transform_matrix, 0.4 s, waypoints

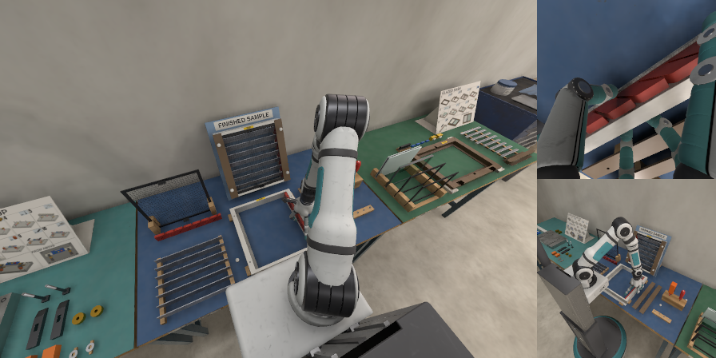R 401 -197 35, 1 1 -100, -2 -100 -1, 49, tips 0 -32 147, 112 -36 130, 19 26 146, -19 26 147, -112 -36 130. Base. Camera 13 154 922, 59 -26 -77, -40 -92 0
matrix: 1.000 -0.020 0.015 0.401 -0.020 -1.000 0.014 -0.197 0.014 -0.014 -1.000 0.035; gripper: 0.049; thumb: 0.000 -0.032 0.147; index: 0.112 -0.036 0.130; middle: 0.019 0.026 0.146; ring: -0.019 0.026 0.147; little: -0.112 -0.036 0.130
base: 0.000 0.000 0.000

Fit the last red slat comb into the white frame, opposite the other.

matrix: 0.999 0.035 -0.001 0.402 0.035 -0.999 0.004 -0.187 -0.001 -0.004 -1.000 0.078; thumb: 0.000 -0.032 0.146; middle: 0.019 0.026 0.147; little: -0.113 -0.037 0.129
